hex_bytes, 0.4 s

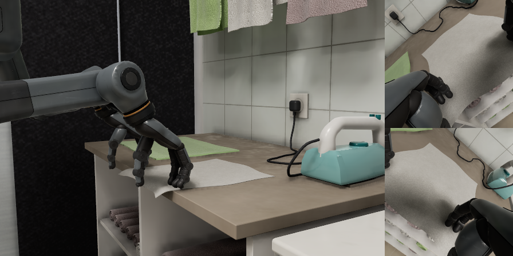R -75 191 777, -11 99 -7, 87 13 47, 59, tips 17 8 123, 27 84 124, 6 84 124, -16 85 121. L -170 190 950, -12 99 -6, -88 -14 -46, 60, tips 17 -8 124, 27 -85 125, 6 -85 124, -16 -85 121. Camera 1072, 0 10 99, 100 1 0

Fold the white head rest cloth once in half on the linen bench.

8008008008008008005E98008008007FE82080A80080F8028008008008008008008008008005F98008008008008008008007EC804800800800
